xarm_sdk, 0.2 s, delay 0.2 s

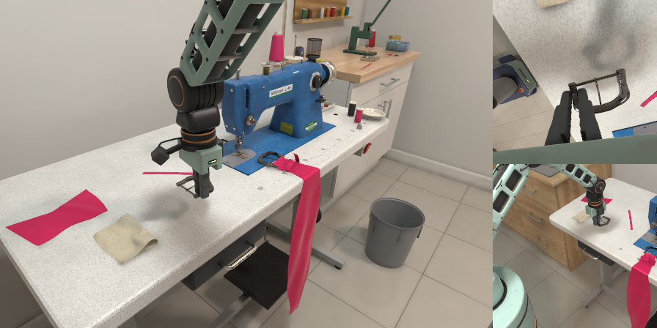R 660 40 43, 0 0 -100, 98 -18 0, 10. Camera 237 392 425, 57 -66 -48, -75 -66 2
arm.set_servo_cartesian([660.2, 39.6, 43.4, -180.0, 0.2, 79.8])
arm.set_gripper_position(103)

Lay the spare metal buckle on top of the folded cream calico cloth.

arm.set_servo_cartesian([678.3, 158.6, 40.4, -180.1, 0.0, 82.4])
arm.set_gripper_position(0)
